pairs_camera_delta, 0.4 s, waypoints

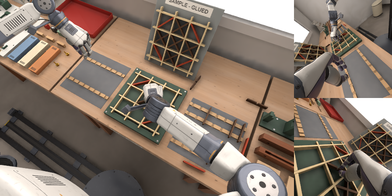R 10 5 786, 4 34 94, -12 -93 34, 0, tips 15 39 124, 17 55 125, 6 43 68, -9 40 61, -20 38 55. L -284 -197 789, 6 45 89, -86 -43 27, 17, tips 15 -31 124, 24 -62 125, 6 -62 125, -10 -40 66, -21 -39 59. Camera 740, -5 -45 -89

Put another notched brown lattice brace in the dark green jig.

R: position x=+1 y=+2 z=+5 rotation rx=+0.0 ry=-0.2 rz=+0.1 thumb thumb_x=+1 thumb_y=+11 thumb_z=-4 index index_x=+2 index_y=-10 index_z=-4 middle middle_x=+0 middle_y=+0 middle_z=+0 ring ring_x=+0 ring_y=+0 ring_z=+1 little little_x=+1 little_y=+0 little_z=+0 | L: position x=+0 y=+0 z=+0 grip=-1 thumb thumb_x=+0 thumb_y=+0 thumb_z=+0 index index_x=+0 index_y=+0 index_z=+0 middle middle_x=+0 middle_y=+0 middle_z=+0 little little_x=+0 little_y=+0 little_z=+0
